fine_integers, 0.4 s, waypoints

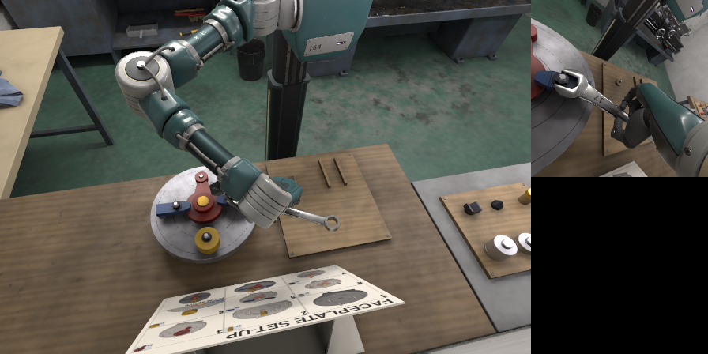R 452 -237 93, 8 6 -100, -81 58 -3, 8, tips 17 32 107, 18 64 108, 6 45 63, -10 43 56, -22 42 51. Base. Camera 780 -385 734, -55 19 -82, 30 95 2
45179,-23654,9322,-13942,27063,220,752,1717,3212,10665,1753,6442,10791,617,4486,6279,-1016,4265,5589,-2191,4179,5064,0,0,0

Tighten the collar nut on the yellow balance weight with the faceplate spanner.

47168,-25295,9352,-11015,28392,93,0,1803,4356,10076,1957,5328,10254,616,4488,6270,-1031,4285,5570,-2150,4180,5058,4,-11,-1
